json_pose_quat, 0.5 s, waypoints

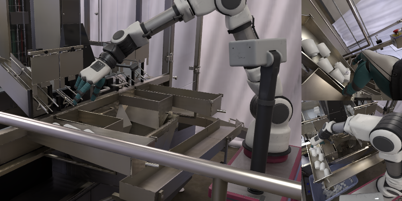R 810 290 123, 41 9 -91, -2 100 9, 57, tips 15 -2 124, 15 96 125, 6 44 74, -10 40 66. Camera 71 1223 441, 45 -86 -26, -88 -47 3
{"arm": {"position": [0.810, 0.290, 0.123], "rotation": [0.210, 0.000, 0.977, 0.044], "gripper": 0.057, "thumb": [0.015, -0.002, 0.124], "index": [0.015, 0.096, 0.125], "middle": [0.006, 0.044, 0.074], "ring": [-0.010, 0.040, 0.066]}}

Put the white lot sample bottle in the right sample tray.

{"arm": {"position": [0.861, 0.357, 0.081], "rotation": [0.232, -0.097, 0.966, 0.052], "index": [0.015, 0.096, 0.126]}}
